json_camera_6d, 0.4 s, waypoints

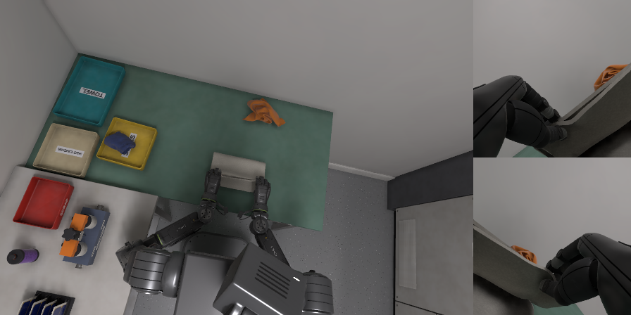R 93 103 1181, -1 -51 86, 18 -85 -50, 1, tips 14 36 103, 18 50 106, 4 49 105, -10 43 102, -23 44 92. L -78 65 1173, 9 -49 87, -18 85 50, 2, tips 13 -29 105, 17 -43 106, 4 -44 107, -11 -40 103, -23 -40 92. Base. Camera 1213, 11 -30 -95
{"right": {"position": [0.093, 0.103, 1.181], "rotation": [-0.983, -0.154, -0.099, 0.183, -0.848, -0.497], "gripper": 0.001, "thumb": [0.014, 0.036, 0.103], "index": [0.018, 0.050, 0.106], "middle": [0.004, 0.049, 0.105], "ring": [-0.010, 0.043, 0.102], "little": [-0.023, 0.044, 0.092]}, "left": {"position": [-0.078, 0.065, 1.173], "rotation": [0.979, 0.203, 0.011, -0.181, 0.848, 0.498], "gripper": 0.002, "thumb": [0.013, -0.029, 0.105], "index": [0.017, -0.043, 0.106], "middle": [0.004, -0.044, 0.107], "ring": [-0.011, -0.040, 0.103], "little": [-0.023, -0.040, 0.092]}, "base": [0.000, 0.000, 0.000]}

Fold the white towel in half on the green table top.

{"right": {"position": [0.092, 0.107, 1.181], "rotation": [-0.983, -0.154, -0.097, 0.182, -0.849, -0.495], "gripper": 0.000, "thumb": [0.015, 0.052, 0.096], "index": [0.017, 0.037, 0.101], "middle": [0.004, 0.042, 0.102], "ring": [-0.010, 0.043, 0.102], "little": [-0.023, 0.044, 0.092]}, "left": {"position": [-0.079, 0.068, 1.175], "rotation": [0.979, 0.202, 0.010, -0.180, 0.849, 0.496], "gripper": 0.000, "thumb": [0.015, -0.054, 0.095], "index": [0.016, -0.029, 0.100], "middle": [0.004, -0.035, 0.103], "ring": [-0.011, -0.039, 0.103], "little": [-0.023, -0.040, 0.092]}, "base": [0.000, 0.000, 0.000]}
